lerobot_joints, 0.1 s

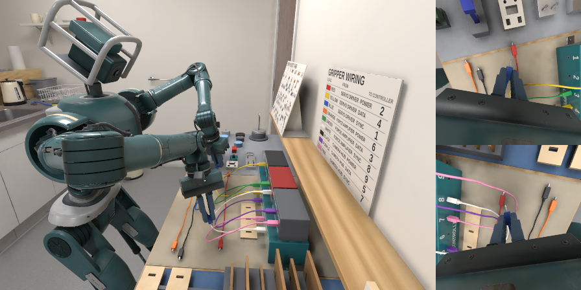R joints 111 45 -114 123 -96 84 -38, 411 -204 76, 20 -21 -96, -90 -42 -10, 11. L joints 119 25 -122 117 -87 76 -30, 411 133 77, 20 25 -95, 89 -44 7, 11. Torso joints 358. Base. Camera 492 -765 506, -9 93 -36, 100 9 -1
{"right_j1.pos": 111.4, "right_j2.pos": 44.6, "right_j3.pos": -113.8, "right_j4.pos": 123.0, "right_j5.pos": -96.4, "right_j6.pos": 84.1, "right_j7.pos": -37.6, "right_grip.pos": 10, "left_j1.pos": 119.5, "left_j2.pos": 25.2, "left_j3.pos": -121.7, "left_j4.pos": 117.1, "left_j5.pos": -86.5, "left_j6.pos": 76.0, "left_j7.pos": -30.4, "left_grip.pos": 10, "t1.pos": 357.5, "forward.pos": 0.0, "left.pos": 0.0, "turn_left.pos": 0.0}

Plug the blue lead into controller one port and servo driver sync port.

{"right_j1.pos": 110.7, "right_j2.pos": 41.6, "right_j3.pos": -111.2, "right_j4.pos": 121.2, "right_j5.pos": -97.4, "right_j6.pos": 81.0, "right_j7.pos": -44.1, "right_grip.pos": 0, "left_j1.pos": 119.9, "left_j2.pos": 28.2, "left_j3.pos": -121.1, "left_j4.pos": 117.2, "left_j5.pos": -89.3, "left_j6.pos": 73.9, "left_j7.pos": -40.5, "left_grip.pos": 0, "t1.pos": 357.6, "forward.pos": 0.1, "left.pos": 0.0, "turn_left.pos": 0.0}
